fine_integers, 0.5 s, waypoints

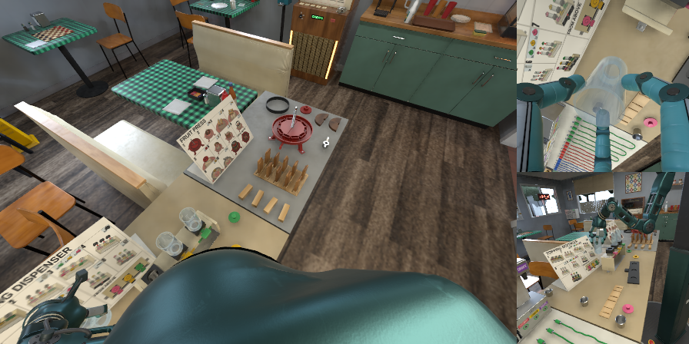R 269 391 287, 11 20 -97, -88 -44 -19, 51, tips 0 -33 152, 29 17 152, -30 17 152. Base. Head -25 55. Camera 95 -30 923, 52 -24 -82, -42 -91 0
26923,39067,28672,-24833,15212,69,5077,0,-3300,15177,2913,1682,15218,-2981,1721,15196,0,0,0,-4376,9589

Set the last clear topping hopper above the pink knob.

31397,29517,28827,-23629,17307,-229,3592,0,-2300,14839,1525,889,14719,-1597,931,14709,2,-1,2,-4378,9590
